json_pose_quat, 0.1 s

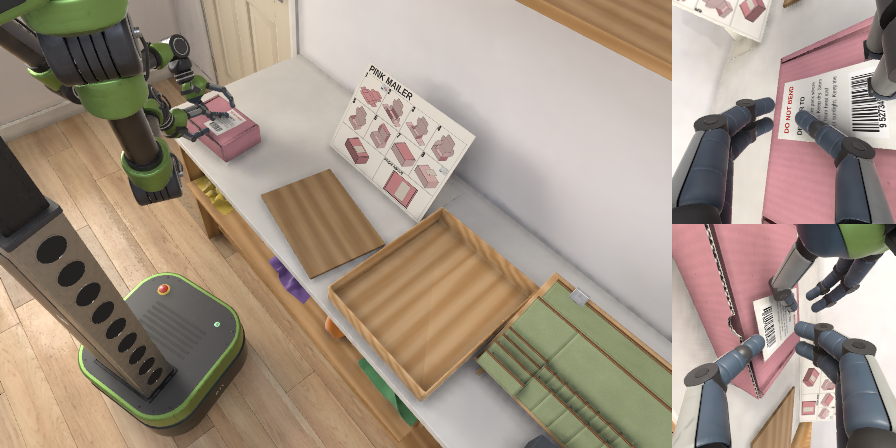R 491 62 107, 86 -20 -47, 46 -10 88, 30, tips 0 -29 146, 12 19 146, -12 19 146. L 587 61 96, 32 -78 -54, -74 14 -65, 21, tips 0 20 146, 12 -18 147, -12 -18 147. Base. Camera -268 -845 1089, 52 29 -80, 53 -85 4
{"right": {"position": [0.491, 0.062, 0.107], "rotation": [0.403, 0.669, 0.535, 0.322], "gripper": 0.030, "thumb": [0.000, -0.029, 0.146], "index": [0.012, 0.019, 0.146], "middle": [-0.012, 0.019, 0.146]}, "left": {"position": [0.587, 0.061, 0.096], "rotation": [0.071, 0.450, -0.752, 0.476], "gripper": 0.021, "thumb": [0.000, 0.020, 0.146], "index": [0.012, -0.018, 0.147], "middle": [-0.012, -0.018, 0.147]}, "base": [0.000, 0.000, 0.000]}

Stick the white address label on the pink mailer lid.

{"right": {"position": [0.490, 0.063, 0.107], "rotation": [0.401, 0.670, 0.537, 0.319], "gripper": 0.027, "thumb": [0.000, -0.025, 0.145], "index": [0.012, 0.018, 0.146]}, "left": {"position": [0.585, 0.060, 0.086], "rotation": [0.067, 0.449, -0.753, 0.476], "gripper": 0.043, "thumb": [0.000, 0.042, 0.149], "index": [0.012, -0.017, 0.146], "middle": [-0.012, -0.017, 0.147]}}
